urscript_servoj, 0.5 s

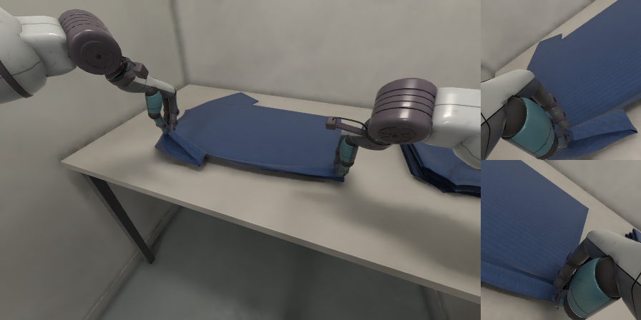R joints 137 66 -102 129 58 -82 86, 665 -282 864, -5 2 -100, 93 -35 -5, 0, tips 23 53 150, 29 72 153, 7 68 152. L joints 145 58 -103 111 81 -61 37, 762 217 947, -5 2 -100, -94 35 5, 0, tips 23 -51 152, 30 -69 155, 6 -62 151. Torso joints 280. Base. Head 0 40. Camera 263 0 1238, 77 0 -64, 0 -100 0
servoj([2.3910, 1.1599, -1.7756, 2.2450, 1.0183, -1.4369, 1.4976]) # right
rq_move(255) # right
set_thumb([0.023, 0.053, 0.150]) # right
set_index([0.029, 0.072, 0.153]) # right
set_middle([0.007, 0.068, 0.152]) # right
servoj([2.5386, 1.0100, -1.8038, 1.9335, 1.4157, -1.0602, 0.6391]) # left
rq_move(255) # left
set_thumb([0.023, -0.051, 0.152]) # left
set_index([0.030, -0.069, 0.155]) # left
set_middle([0.006, -0.062, 0.151]) # left
set_torso([0.280])
set_base([0.000, 0.000, 0.0000])
set_head([0.0013, 0.6981])

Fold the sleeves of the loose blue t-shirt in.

servoj([2.4259, 1.1350, -1.7750, 2.1437, 1.1396, -1.4193, 1.4079]) # right
set_thumb([0.024, 0.067, 0.144]) # right
set_index([0.029, 0.058, 0.148]) # right
set_middle([0.006, 0.066, 0.151]) # right
servoj([2.5528, 0.8375, -1.7942, 1.6886, 1.5365, -1.1061, 0.5400]) # left
set_thumb([0.025, -0.071, 0.144]) # left
set_index([0.029, -0.051, 0.148]) # left
set_middle([0.006, -0.061, 0.150]) # left
set_torso([0.279])
set_base([0.000, 0.000, -0.0004])
